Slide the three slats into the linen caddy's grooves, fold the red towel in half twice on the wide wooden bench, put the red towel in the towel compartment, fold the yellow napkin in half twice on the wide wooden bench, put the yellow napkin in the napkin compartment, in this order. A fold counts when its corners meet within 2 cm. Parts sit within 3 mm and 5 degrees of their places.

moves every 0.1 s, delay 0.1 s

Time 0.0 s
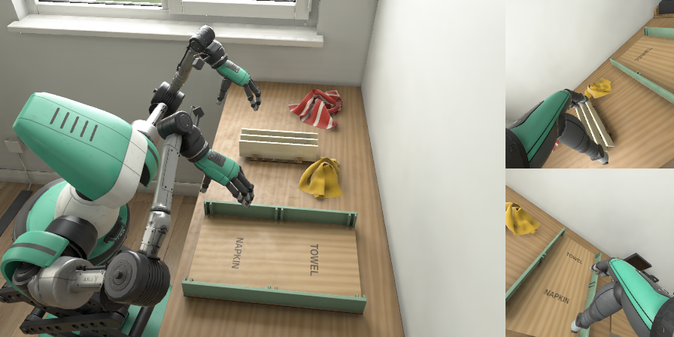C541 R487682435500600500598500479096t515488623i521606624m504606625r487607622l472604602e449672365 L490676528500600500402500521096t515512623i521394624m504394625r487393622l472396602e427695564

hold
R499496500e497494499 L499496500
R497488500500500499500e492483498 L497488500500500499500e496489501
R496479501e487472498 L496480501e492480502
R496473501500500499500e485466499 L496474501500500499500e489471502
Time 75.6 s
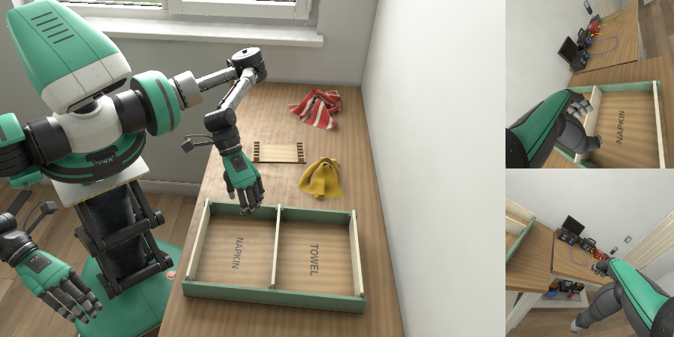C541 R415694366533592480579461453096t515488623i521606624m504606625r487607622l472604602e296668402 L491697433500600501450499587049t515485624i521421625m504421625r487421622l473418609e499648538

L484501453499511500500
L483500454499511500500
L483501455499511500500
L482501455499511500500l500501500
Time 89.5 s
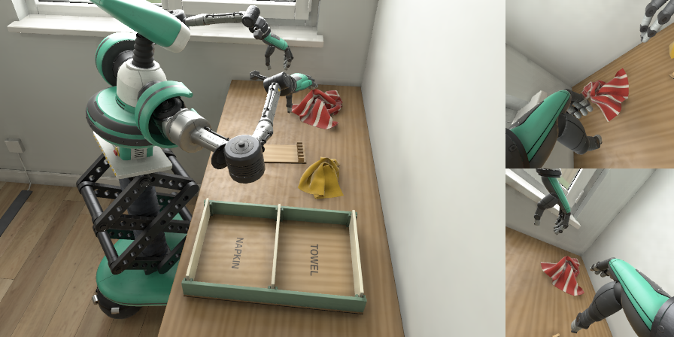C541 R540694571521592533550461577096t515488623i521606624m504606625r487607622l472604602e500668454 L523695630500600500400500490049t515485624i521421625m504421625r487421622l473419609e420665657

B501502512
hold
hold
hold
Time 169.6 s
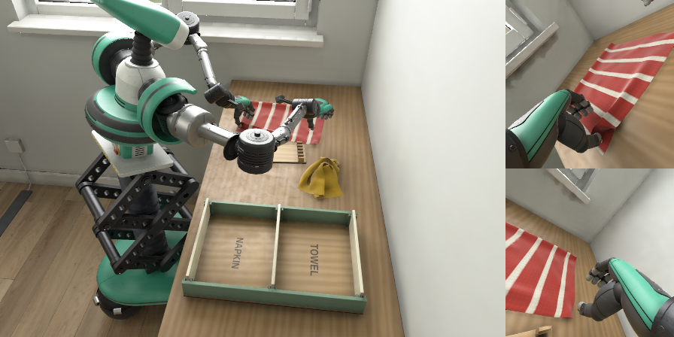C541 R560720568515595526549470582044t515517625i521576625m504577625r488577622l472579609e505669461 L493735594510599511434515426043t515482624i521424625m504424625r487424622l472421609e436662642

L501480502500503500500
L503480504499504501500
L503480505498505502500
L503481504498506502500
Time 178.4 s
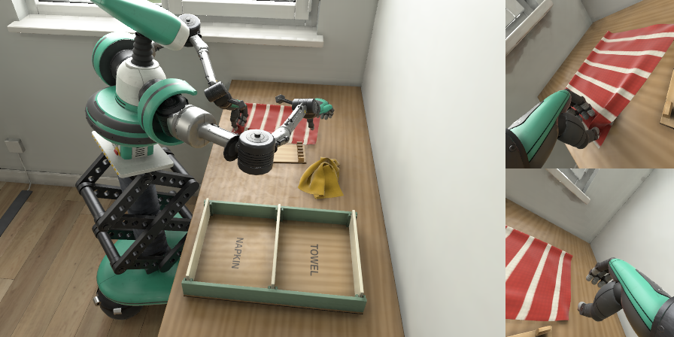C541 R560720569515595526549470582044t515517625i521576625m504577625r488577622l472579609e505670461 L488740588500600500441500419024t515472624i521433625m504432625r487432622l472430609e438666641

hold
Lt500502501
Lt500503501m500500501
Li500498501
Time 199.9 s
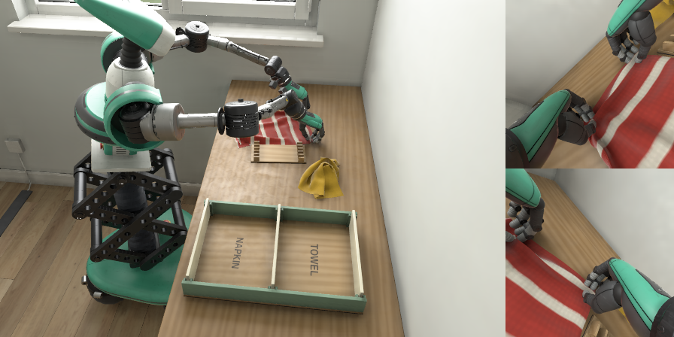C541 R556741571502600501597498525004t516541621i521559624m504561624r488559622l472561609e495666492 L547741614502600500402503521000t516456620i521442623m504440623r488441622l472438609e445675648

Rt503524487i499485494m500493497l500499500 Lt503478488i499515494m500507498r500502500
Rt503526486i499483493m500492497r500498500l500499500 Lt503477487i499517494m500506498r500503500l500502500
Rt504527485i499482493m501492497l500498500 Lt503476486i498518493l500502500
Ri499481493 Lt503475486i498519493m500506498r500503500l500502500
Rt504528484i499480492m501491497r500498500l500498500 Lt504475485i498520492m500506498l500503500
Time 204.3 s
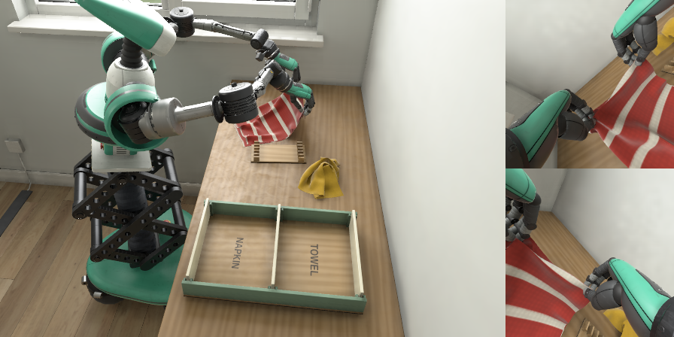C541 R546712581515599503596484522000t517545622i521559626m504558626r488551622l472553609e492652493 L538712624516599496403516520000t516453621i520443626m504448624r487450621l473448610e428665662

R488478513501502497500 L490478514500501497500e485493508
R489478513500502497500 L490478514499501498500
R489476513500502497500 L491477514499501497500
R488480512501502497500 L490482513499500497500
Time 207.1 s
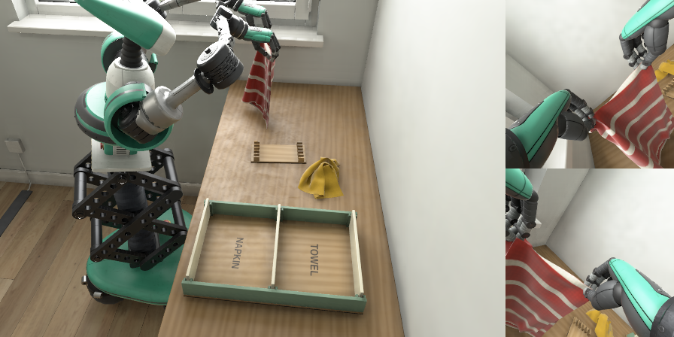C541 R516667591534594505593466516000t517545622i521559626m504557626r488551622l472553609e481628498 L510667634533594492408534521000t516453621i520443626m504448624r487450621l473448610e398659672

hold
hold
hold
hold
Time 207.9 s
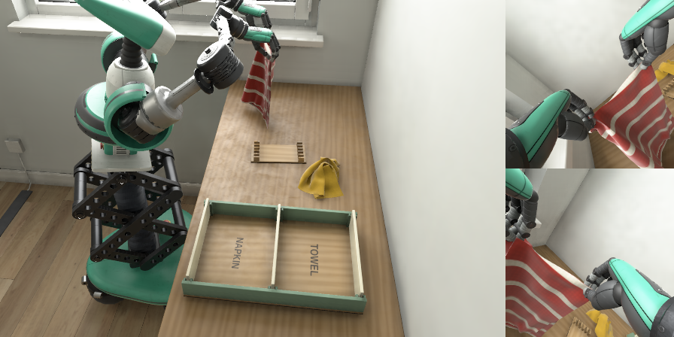C541 R516667591534594505593466516000t517545622i521559626m504557626r488551622l472553609e481628498 L510667634533594492408534521000t516453621i520443626m504448624r487450621l473448610e398659672

hold
hold
hold
R498499499 L497499499
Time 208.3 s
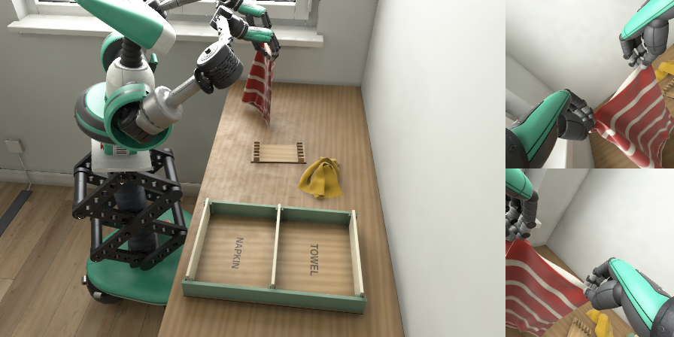C541 R516667591534594505593466516000t517545622i521559626m504557626r488551622l472553609e481628498 L510667634533594492408534521000t516453621i520443626m504448624r487450621l473448610e398659672

R496500499 L494499498500500501500
R492500497500499501500 L490499496501499502500
R488500496500497502500 L486500494501498503500
R486499494500497502500 L482500493501497504500
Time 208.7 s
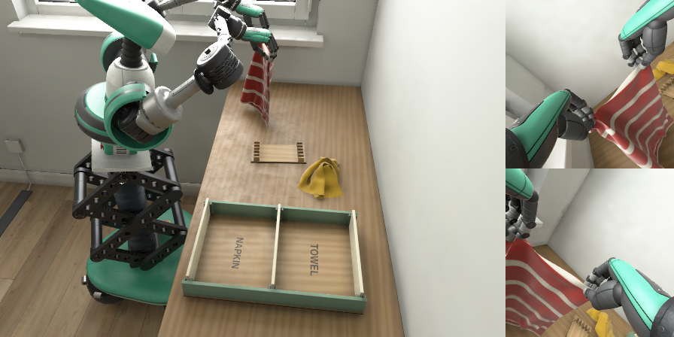C541 R513667590532595506593467518000t517545622i521559626m504557626r488551622l472553609e481628496 L506667633531595493407531520000t516453621i520443626m504448624r487450621l473448610e396659672

R485499494500497502500e497496492 L479500493501496504500
R485500494499497502500 L479500494501496505500
R485500496499497502500 L479499494500497505500
R485500496499497503500 L480499493500497505500
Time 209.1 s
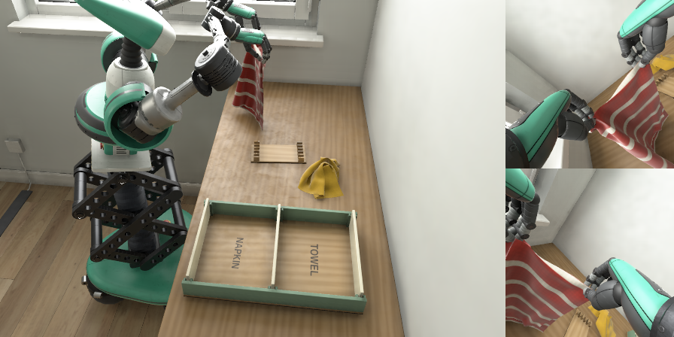C541 R506667587529595506593470522000t517545622i521559626m504557626r488551622l472553609e480627493 L497667630525597496404525515000t517452621i520443626m504448624r487450621l473448610e392659673

R485499495500497503500 L480499493501497505500
R484499494500497502500 L479499493501497505500
R485500495499497502500 L481500494501497505500r500501500
R494504498499497502500 L492504497501497504500
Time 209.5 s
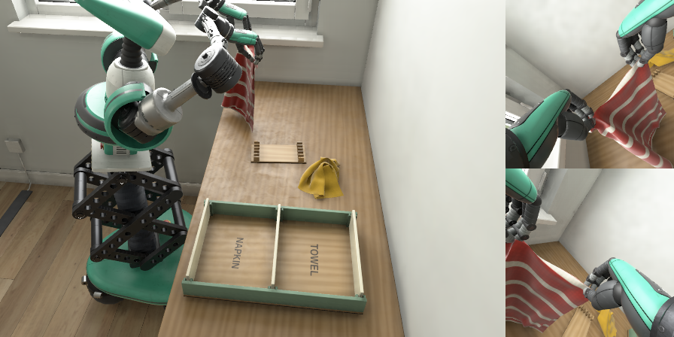C541 R499667585525596507593474527000t517545622i521559626m504557626r488551622l472553609e480627490 L487667627517598498402518510000t517452621i520442626m504449624r487451621l473448610e390659673

R505508500500497501500 L504507500
R514510503 L514510502500499500500
R519510505e503504502 L519510504
R520509505500500499500 L519510505500500498500l500501500
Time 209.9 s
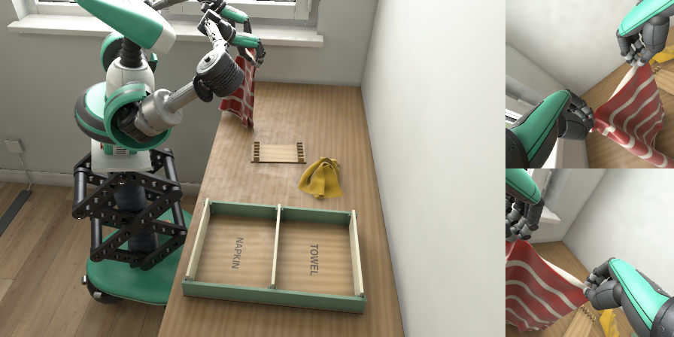C541 R504671586524597508592474529000t517545622i521559626m504557626r488551622l472553609e482630490 L493671628517599499402517509000t516451621i520442626m505454621r487451621l473448610e393659673

R518509504 L518510505i499526488
R517511504 L517511505499500498500
R517513504501500499500 L516512504e504499499
R515514504 L515514504500500499500
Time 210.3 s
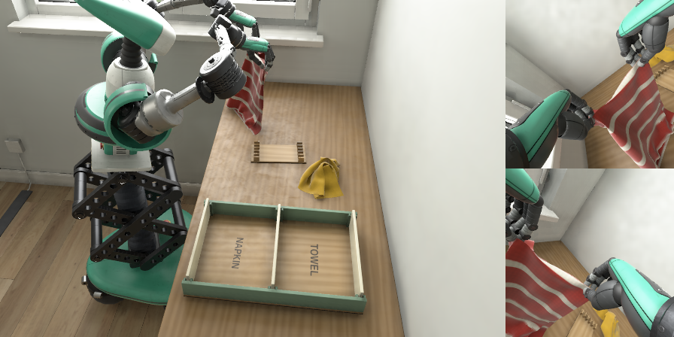C541 R512676588526596508592473529000t517545622i521559626m504557626r488551622l472553609e484633491 L500676630519598498402519509000t516451621i521442626m505454621r487451621l473449610e396659672

R514515503e504506504 L514515504
R514515503 L514516504500500499500
R513516504 L513516503
R512516503 L512515502
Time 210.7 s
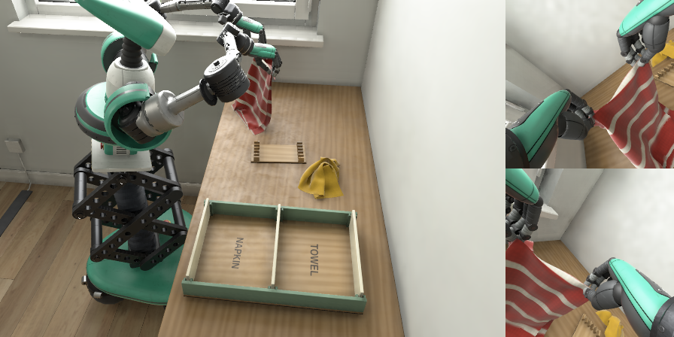C541 R518683590526596508592473529000t517545622i521559626m504557626r488551622l472553609e486636493 L506683632519598498402519509000t516451621i521442626m505454621r487451621l473449610e399659672

R511512503 L511513502
R508509501 L507510502
R504505500 L504505502
hold
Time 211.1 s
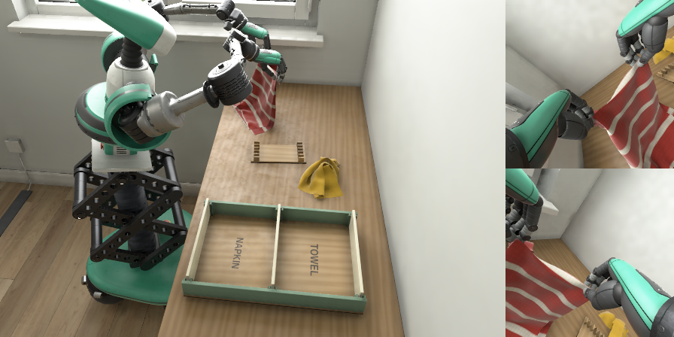C541 R522687591526596508592473529000t517545622i521559626m504557626r488551622l472553609e487639494 L510688633519598498402520509000t516451621i521442626m505454621r487451621l473449610e401660672

hold
hold
R500500500
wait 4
R501501500 L501501500
R502504501 L503503501
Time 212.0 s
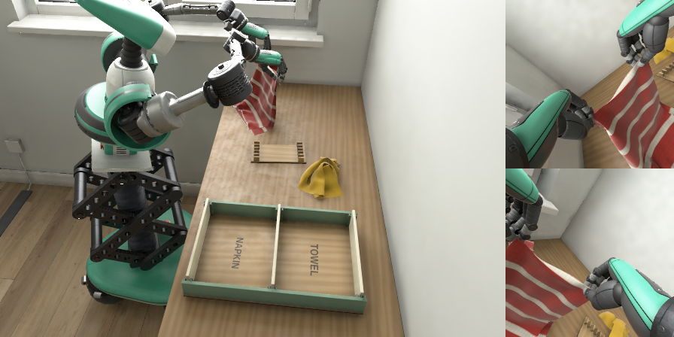C541 R522688591526596508592473529000t517545622i521559626m504557626r488551622l472553609e487639494 L510688633520598498402520509000t516451621i521442626m505454621r487451621l473449610e401660672

R506508502 L506507502500499500500
R509511503500499500500 L508510503
R512513504500498500500e502505504 L510513503500498500500
R513515505500498500500 L511514504
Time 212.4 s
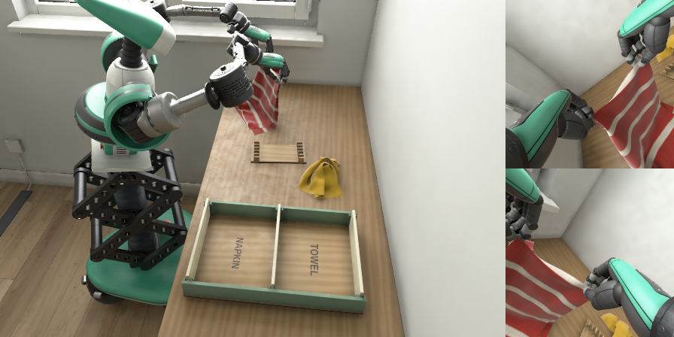C541 R526693592526596509591473531000t517545622i521559626m504557626r488551622l472553609e488641495 L514693635519598498402519507000t516451621i521442626m505454621r487451621l473449610e403661672

R514515505 L511515505500499499500
R514515505500499501500 L512515505500499499500
R513515505500498501500 L511516504500498500500
R514515505500498500500 L511516504
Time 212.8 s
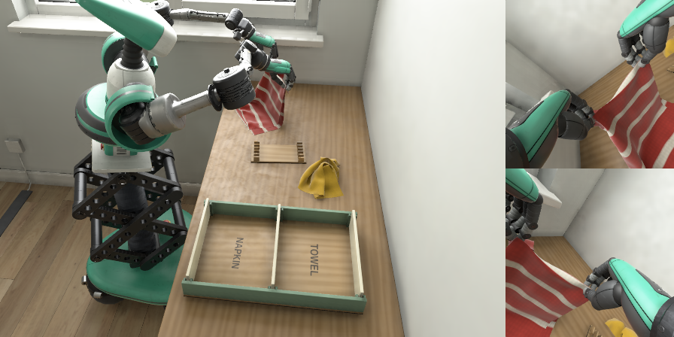C541 R532699595524597509591474532000t517545622i521559626m504557626r488551622l472553609e490645497 L519699636520598499402520506000t516451621i521442626m505454621r487451621l473449610e407663671

R515515505 L511515504500498499500
R515516506500499500500 L510515504
R514515505500498500500e502508507 L510515505500499500500t505472482
R513514505 L511516505500499500500
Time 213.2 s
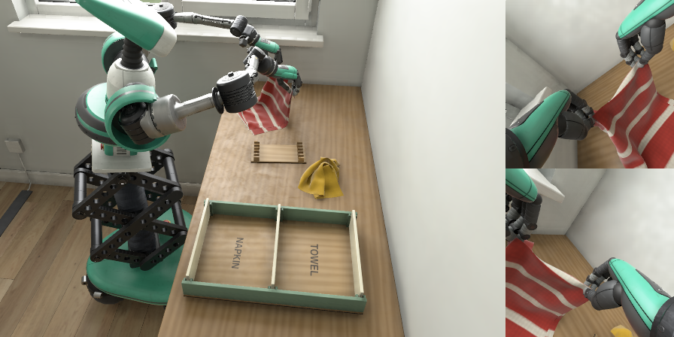C541 R539706597524597509590475535000t517545622i521559626m504557626r488551622l472553609e492650500 L524706639520598499402520503000t516450620i521442626m505454621r487451621l473449610e410664670

R513514505500499501500 L512515505
R514518504 L512518506501499500500
R514516505500499500500i498475489 L514516505
R513516504500499500500 L514516505500499500500
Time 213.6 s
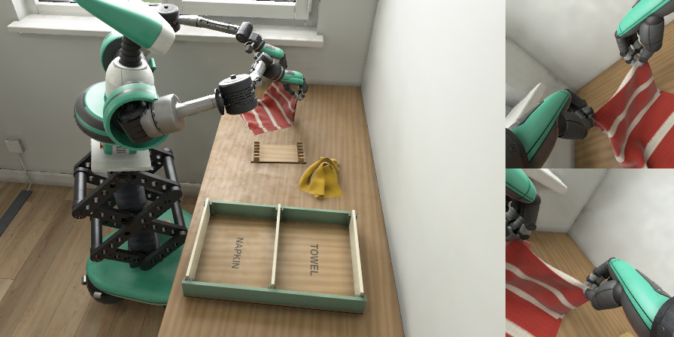C541 R544713599523597509590476536000t517545622i522559626m504557626r488551622l472553609e492654504 L529713641520598500402520503000t516450620i521442626m505454621r487451621l473449610e415666669

R513516504 L514515505500500501500
R513515505t503533480r500499500l500499500 L514514505
R514515505500500501500e500509512 L513515505500501500500
R501499500500500500500 L497496499500500500500
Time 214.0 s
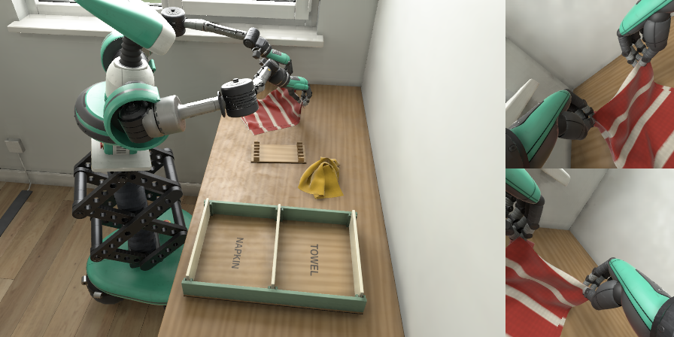C541 R548718601522597508590476536000t518545622i523558626m504557626r488550622l472552609e493658506 L535720643518598499402518503000t516450620i521442626m505454621r487451621l473449610e421668666

R500500500
hold
hold
hold
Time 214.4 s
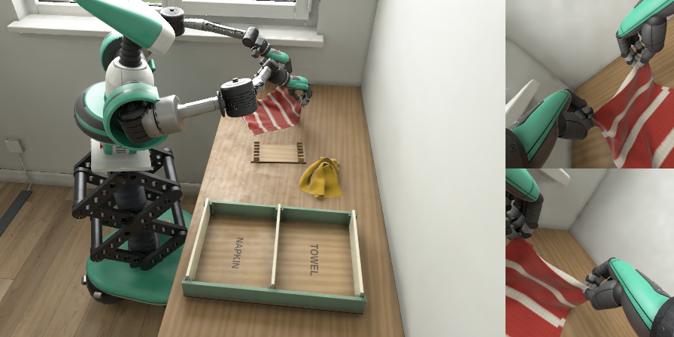C541 R548718601522597508590477537000t518545622i523558626m504557626r488550622l472552609e493658507 L533718642518598499402518503000t516450620i521442626m505454621r487451621l473449610e419667667

hold
hold
hold
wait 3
R501501500 L501501500
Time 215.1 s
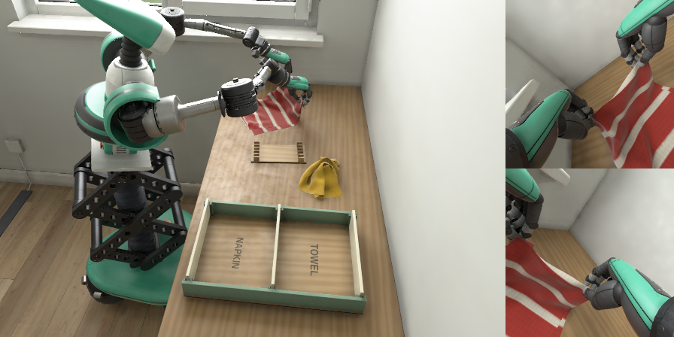C541 R548718601522597508590477537000t518545622i523558626m504557626r488550622l472552609e493658507 L533718642518598499402518503000t516450620i521442626m505454621r487451621l473449610e419667667

R502502501500498500500 L503503501500501500500
R505504502500496499500 L506505502500502500500
R509507502501495499500 L509507503500503500500
R511510503501494500500 L511509504500503500500
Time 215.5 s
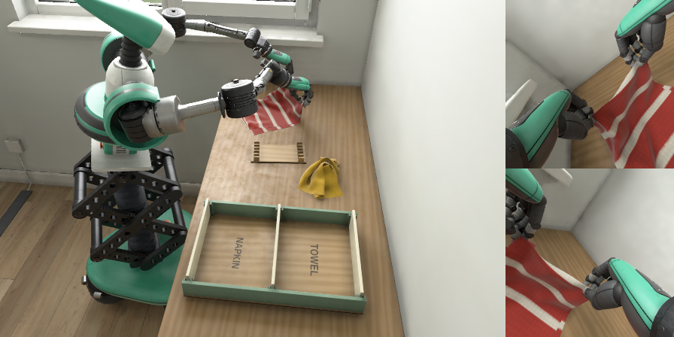C541 R550720602522597510588476541000t518545622i523558626m504557626r488550622l472552609e493660507 L535720643518598499402518506000t516450620i521442626m505454621r487451621l473449610e421669666

R512510503501494500500 L512511504500503500500
R512510504501495499500 L512511504500503500500
R512511505501495499500 L512511503500503500500
R511512504 L511510503500502501500
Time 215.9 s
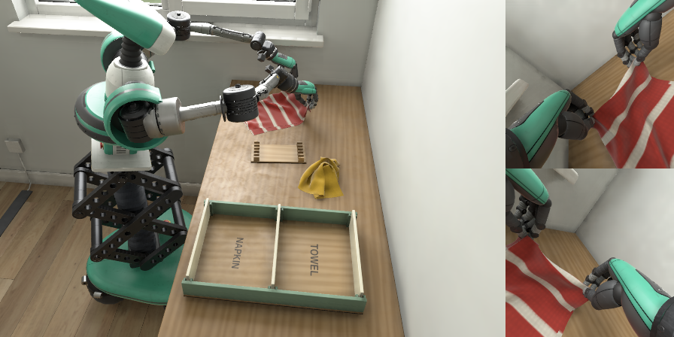C541 R556725604521597512584475548000t518545622i523559626m504557626r488550622l472552609e493664508 L541725645517599498402517511000t516450620i521442626m505454621r487451621l473449610e426671663

R510512504500498500500 L511511503
R510512504 L511511503500500501500
R510512504 L510512504501500501500
R510513503 L511512504501500501500
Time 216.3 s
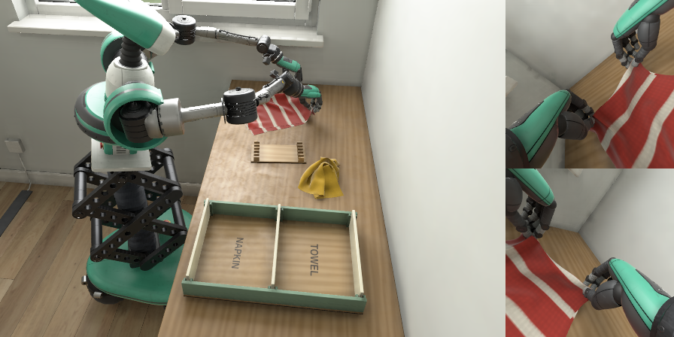C541 R560730605521597512583476549000t518545622i523559626m504557626r488550622l472552609e493669512 L545730647515599498402515511000t516450620i521442626m505454621r487451621l473449610e431674660

R509512503 L511512503500500502500
R509511502e497506510 L510511503
R507508502 L508510503501500501500
R505506501 L505508503
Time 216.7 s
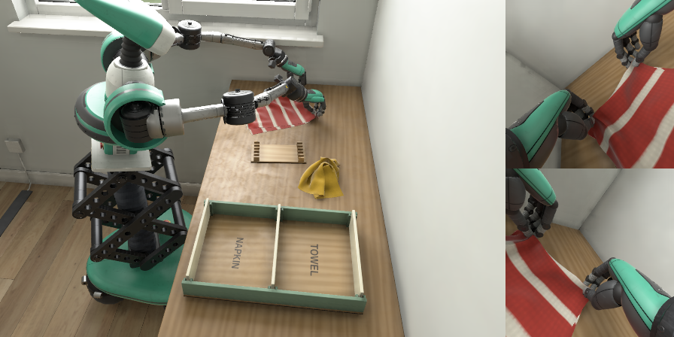C541 R564735606521597513583475549000t518545622i523559626m504557626r488550622l472552609e492672517 L550735648513599499401513511000t516450620i521442626m505454621r487451621l473449610e437677656

R503504501 L503503501
L501501501
hold
hold
hold
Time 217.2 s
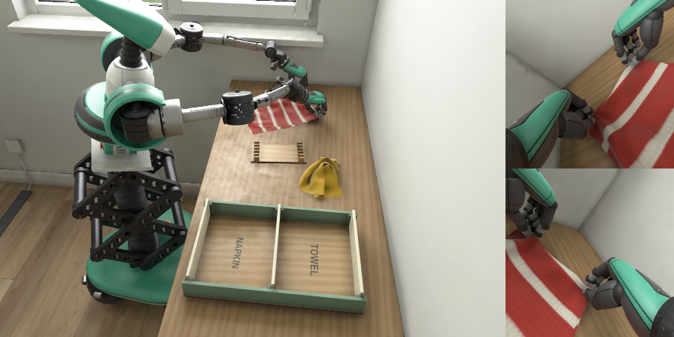C541 R565736607521597513583475549000t518545622i523559626m504557626r488550622l472552609e491673518 L551736649513599499401513511000t516450620i521442626m505454621r487451621l473449610e438678655

R500501500498500502500
R500503500497500505500
R500504501496499507500
R500504501496499507500t503532481
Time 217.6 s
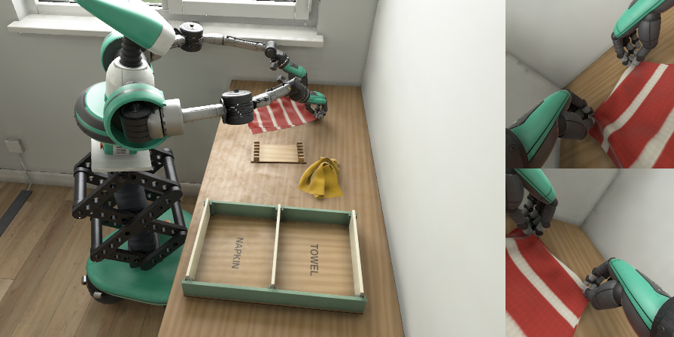C541 R565738607514599508585484551000t518545622i523559626m504557626r488550622l472552609e490675521 L551736649513599499401513511000t516450620i521442626m505454621r487451621l473449610e438678655

Rt501524488i497481492m501490496r500502500l500502500
R500500500499500501500t499506498i498491497m500496498r500506500l500505500
R501499500t498488502i498503499m500505499r500511500l500510500 L499499500500500501500
R501500500500500501500t498491502i499499499m500500499r500507500l500506500
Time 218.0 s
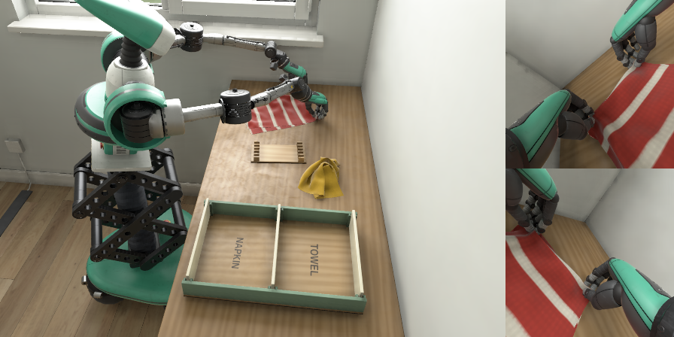C541 R565738607511599506585487551002t517542623i521559626m504558626r488555622l472557609e489676524 L550736649512599499401512511000t516450620i521442626m505454621r487451621l473449610e438678655

R501500500t498485502i499504499m500506500r500509500l501507500
R501499500t499493501i500502500m500501500r500503500l500504500
R501498501t500492500i500507500m500507500r500507500l500508500
R501499501t500500499i500502500m500501500r500501500l500503500
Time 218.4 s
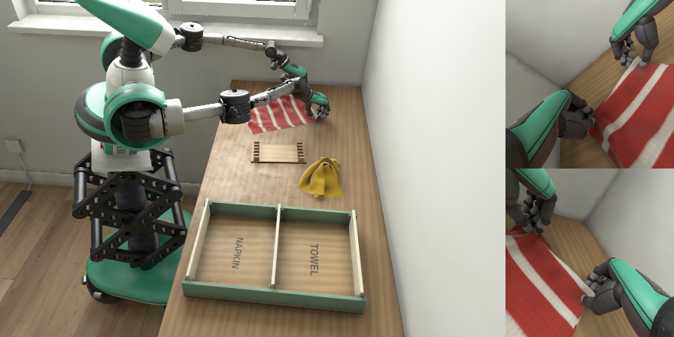C541 R565738607510599506585488551020t515529625i521564625m504564625r488564622l472566609e488677525 L550736649512599499401512511000t516450620i521442626m505454621r487451621l473449610e438678654

R501499500499500500500t500495500i500506500m500506500r500506500l500507500e498506503
R501498500499500501500t500491500i500510500m500510500r500510500l500510500
R501496500t500489500i500510500m500511500r500511500l500511500
R500492500500499500500t500499500i500501500m500501500r500501500l500500499
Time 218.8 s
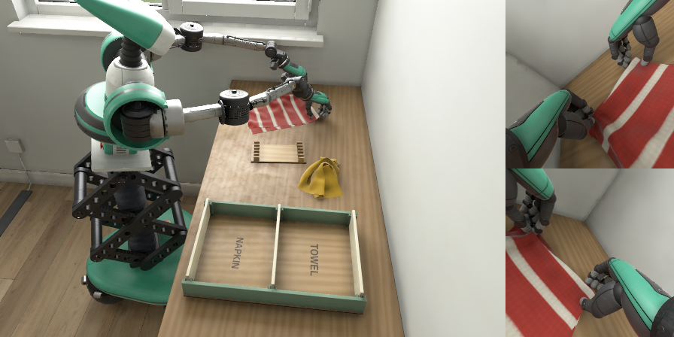C541 R566737607509599506585489552038t515520624i521573625m504574625r488574622l472576610e487678526 L550736649512599499401512511000t516450620i521442626m505454621r487451621l473449610e438678654

R499483499500498500500t500498500i500502500m500502500r500502500l500502500
R496476498500497500500t500498500i500502500r500502500l500502500
R488474496500493501500t500495500i500505500m500505500r500505500l500506500
R478477493499490501500t500498500i500501500m500501500r500501500l500501500
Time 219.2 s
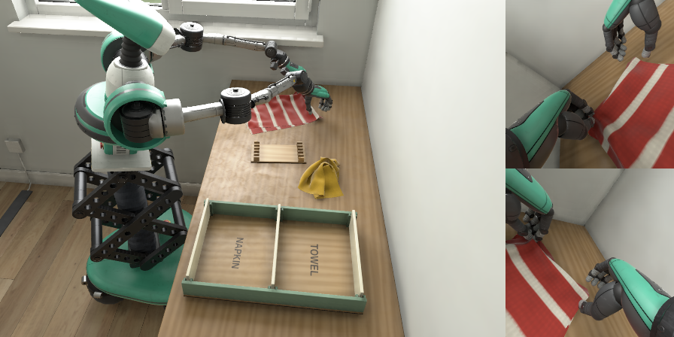C541 R562727606509599506581490558042t515518624i521576625m504575625r488576622l472578609e490674520 L550736649512599499401512511000t516450620i521442626m505454621r487451621l473449610e438678654

R471483491499488501500t500497500i500503500m500503500r500502500l500503500
R467489492500487501500r500502500
R465492492500487501500t500497500i500503500m500503500r500503500
R464493492499486501500l500501500
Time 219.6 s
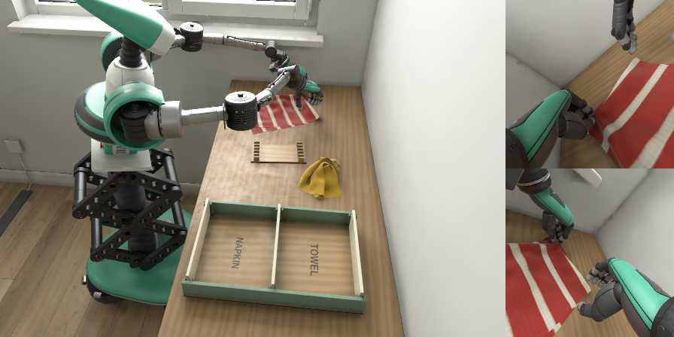C541 R550723603508599507570490570046t515516624i521578625m504578625r488578622l472580609e494669505 L550736649512599499401512511000t516450620i521442626m505454621r487451621l473449610e438678654

R464494494499486501500t500498500i500502500m500502500r500502500l500502500
R463494496499486502500t500498500i500502500m500502500r500502500
R462495498499485502500l500502500
R463496500499484501500t500498500i500502500m500502500r500502500l500502500
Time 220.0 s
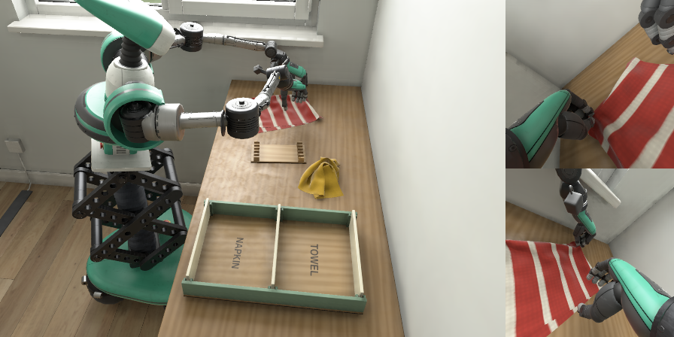C541 R534720601505600507554491584050t515514624i521580625m504580625r488580622l472582610e495669495 L550736649512599499401512511000t516450620i521442626m505454621r487451621l473449610e438678654

R463499504499483501500e500499493
R463501507499483501500t500498500i500502500m500502500r500502500l500502500
R464503509499484501500
R464504510499484501500t500497500i500502500m500502500r500502500l500502500
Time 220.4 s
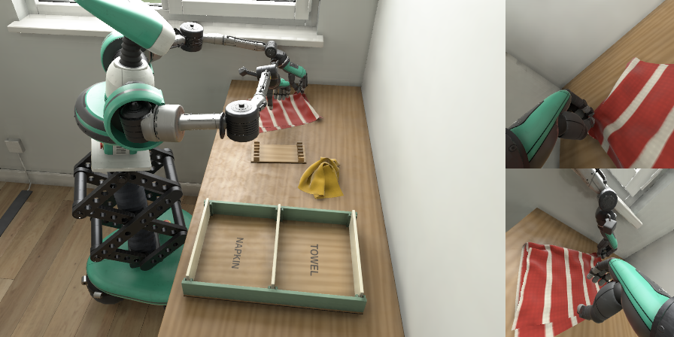C541 R516721604503600506529493595054t515512624i521582625m504582625r488582622l472585609e495669494 L550736649512599499401512511000t516450620i521442626m505454621r487451621l473449610e438678654

R464503510499483501500
R464503509499483501500i500502500m500502500r500502500e500502506
R467502508499485501500
R472501506499488501500t501499500l501501500
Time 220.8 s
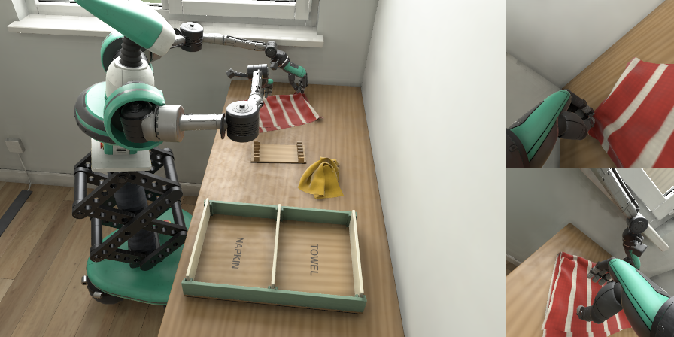C541 R503722607501600505508495600058t514510624i521584625m504584625r487584622l472586609e495670496 L550736649512599499401512511000t516450620i521442626m505454621r487451621l473449610e438678654

R480501504500491501500r500501500 L500500499
R489500503500494500500
R496500501
R499500500
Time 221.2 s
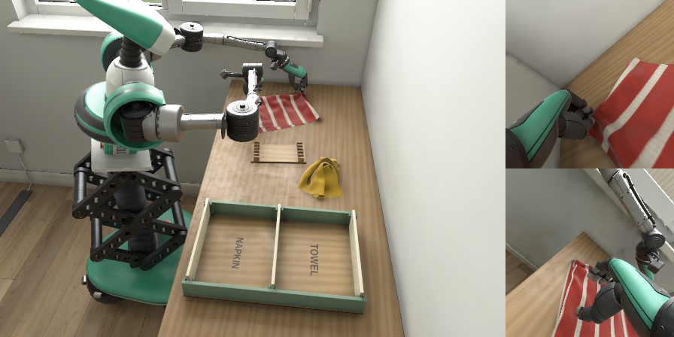C541 R497722608501600505498495600059t515510624i521584625m504584625r487585622l473587609e495671498 L550736649512599499401512511000t516450620i521442626m505454621r487451621l473449610e438678654

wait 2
R499500502500499500500
R498502506500498500500
R497504510499495500500
R496507514499493500500
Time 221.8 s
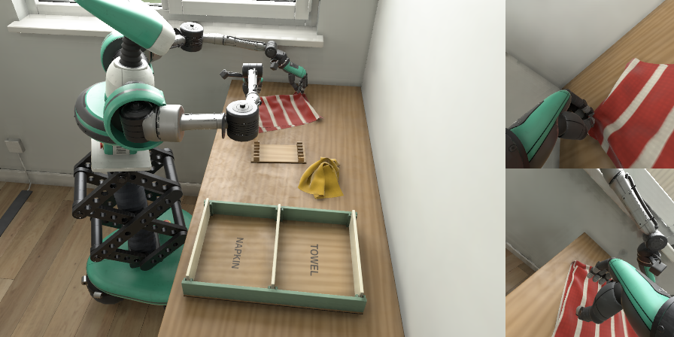C541 R497723610500600505496495600059t515510624i521584625m504584625r487585622l473587609e495673500 L550736648512599499401512511000t516450620i521442626m505454621r487451621l473449610e438678654

R495508518499491500500
R494508520499490500500
R493509521498490499500
R494509520498490499500
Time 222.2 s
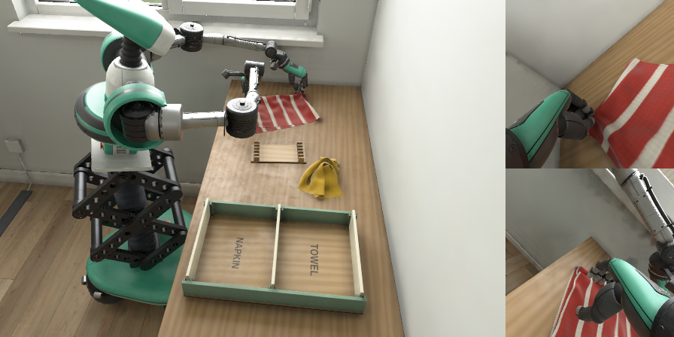C541 R494727619500600502480498598059t515510624i521584625m504584625r487585622l473587609e493676511 L550736649512599499401512511000t516450620i521442626m505454621r487451621l473449610e438678654

R495508519499490500500e493505526
R496507517500492500500
R496504512500495499500
R497502506500497499500
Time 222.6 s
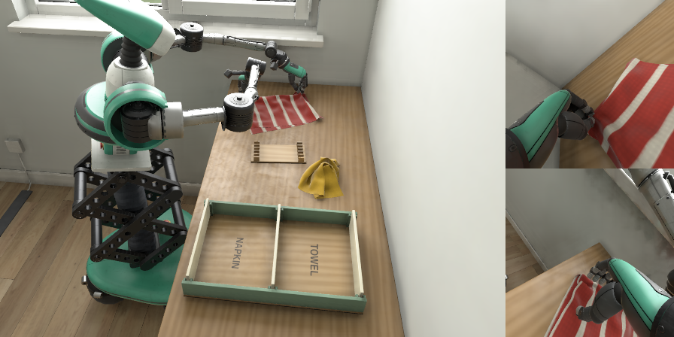C541 R492730625500600500469500595059t515510624i521584625m504584625r487585622l473587609e490679521 L550736649512599499401512511000t516450620i521442626m505454621r487451621l473449610e438678654

R499500502500498500500
hold
R500500500
hold
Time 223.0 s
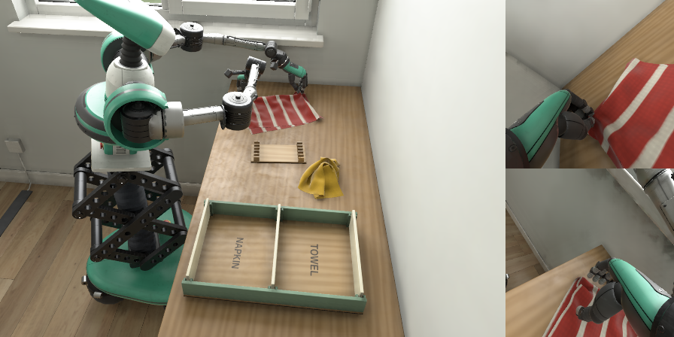C541 R492731626500600500467500594059t515510624i521584625m504584625r487585622l473587609e489679522 L550736649512599499401512511000t516450620i521442626m505454621r487451621l473449610e438678654

hold
Rt500497500i500504500m500495498r500499500
Rt500491501i498511501m500481489r500484495l501492500
Rt500484500i496516500m501463469r501462478l504468494
Rt500482498i495516498m502466460r502460458l506453473
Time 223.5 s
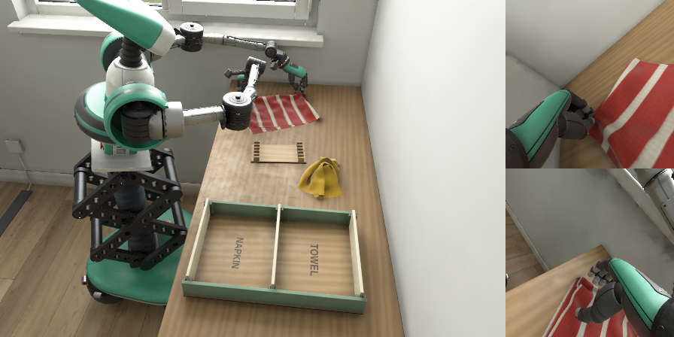C541 R492731626500600500467500594063t515498625i518598626m505555605r487557609l475565608e489679522 L550736649512599499401512511000t516450620i521442626m505454621r487451621l473449610e438678654

Rt500487498i496511498m502480462r503473456l505462455
Rm501495478r502491470l502484458
Rm501499491l500500478
Rm500500497l501501495
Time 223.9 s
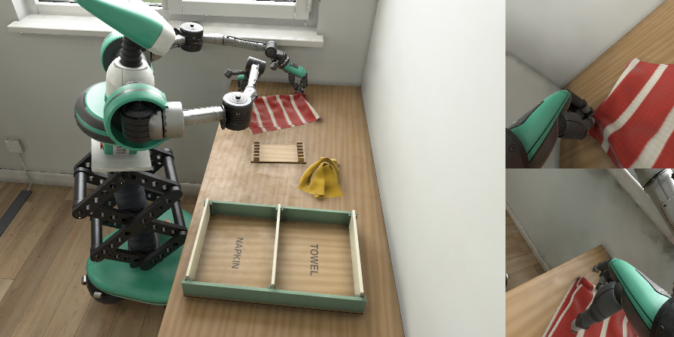C541 R492731626500600500467500594071t515488623i515605624m506544576r490540571l478539563e489679522 L550736649512599499401512511000t516450620i521442626m505454621r487451621l473449610e438678654

Rt500501500i500499500r500500495l501501497
R500500498i500501500
R500500495500499500500t500502501i500498501
R500501490500497500500t500504501l500500499
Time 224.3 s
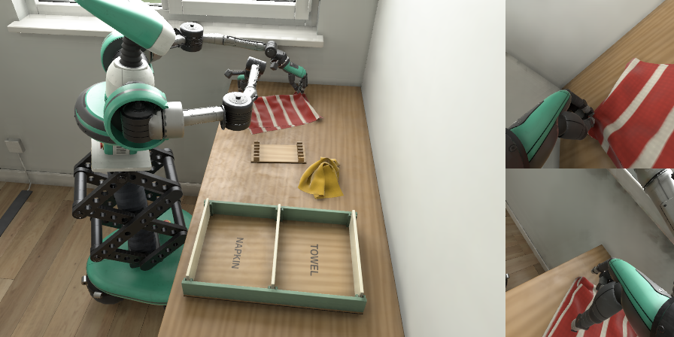C541 R492731625500600500466500594068t515489623i515602625m506543574r490540566l479540560e490679521 L550736649512599499401512511000t516450620i521442626m505454621r487451621l473449610e438678654

R500502486500496500500t500507501i500497500
R501502483500496500500t500508501i500495501
R501502481500495500500t500506500i500494500
R502503480500495500500t500505500i500495500
